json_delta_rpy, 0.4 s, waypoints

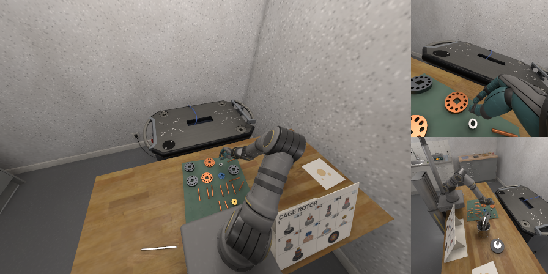R 487 -112 110, 7 47 -88, 99 -10 3, 0, tips 13 30 105, 14 46 106, 5 37 62. Base. Camera 17 134 817, 67 -21 -71, -30 -95 0

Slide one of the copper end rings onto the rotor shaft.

{"arm": {"position": {"x": 19.2, "y": 11.7, "z": -18.1}, "rotation": {"roll": 0.2, "pitch": 0.5, "yaw": 4.5}, "grip": 0.49, "thumb": {"thumb_x": 0.0, "thumb_y": -28.6, "thumb_z": -0.4}, "index": {"index_x": -0.6, "index_y": 31.5, "index_z": -0.6}, "middle": {"middle_x": 0.0, "middle_y": -0.3, "middle_z": 0.4}}}
